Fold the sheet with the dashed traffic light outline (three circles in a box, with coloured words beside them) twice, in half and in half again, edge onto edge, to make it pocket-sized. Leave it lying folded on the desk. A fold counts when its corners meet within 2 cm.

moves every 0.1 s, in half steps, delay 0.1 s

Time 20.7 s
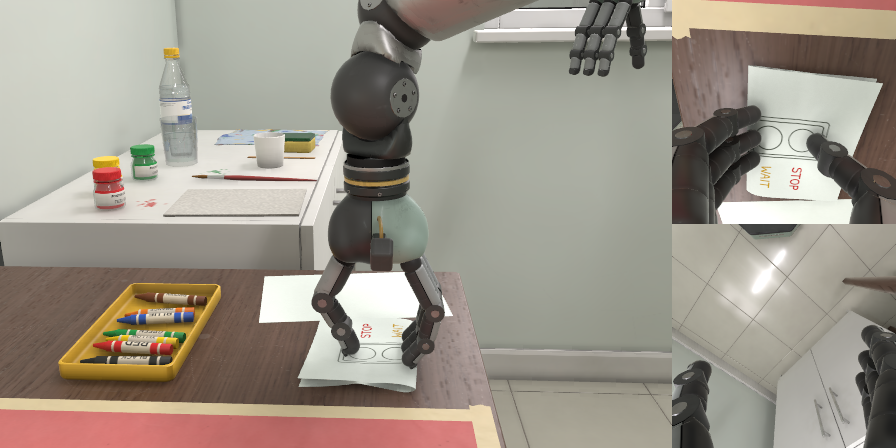C517 R606518525500600500424500435126t500425645i523574647m500574647r477574647e684439516 L509573406502600500400502510039t500529645i523472647m500472647r477472647e571474374

L502504498
L502504500
L504504499
hold
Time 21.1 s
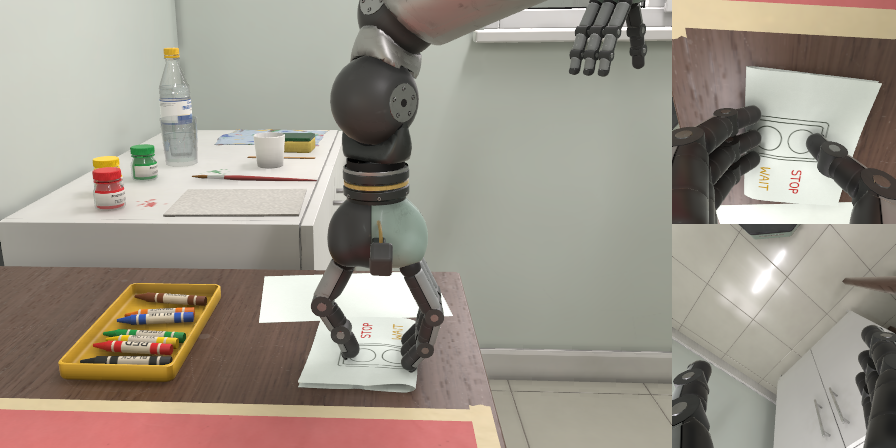C517 R606518525500600500424500435126t500425645i523574647m500574647r477574647e684439516 L509573406501600500400501510039t500529645i523472647m500472647r477472647e571474374

hold
L504504499t500501501
hold
L504498497t500506501i500497500m500496500r500497500
L504486497t500510501i500493500m500491500r500492500
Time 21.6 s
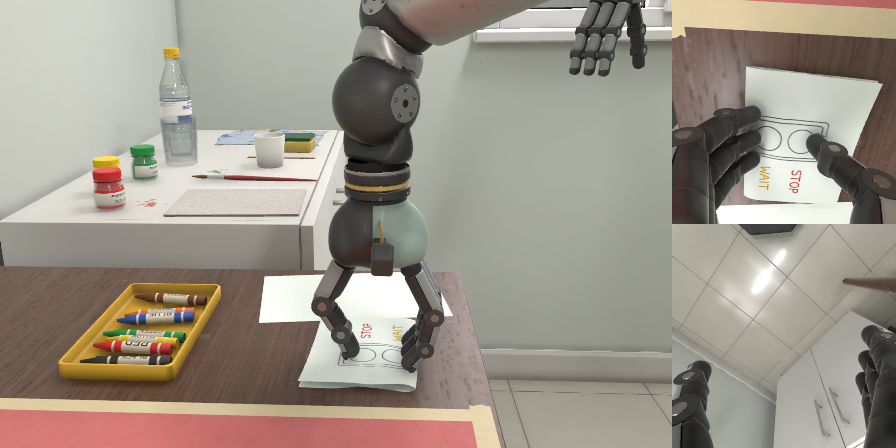C517 R606518524500600500424500435126t500425645i523574647m500574647r477574647e683440516 L509573406501600500400501510039t500529645i523472647m500472647r477472647e571474374

L504474499t500515500i500490500m500489500r500490500
L504466501t500513500i500489500m500489500r500489500
L504464499500508500500t500511500i500488500m500489500r500489500
L502466500500522500500r500491500
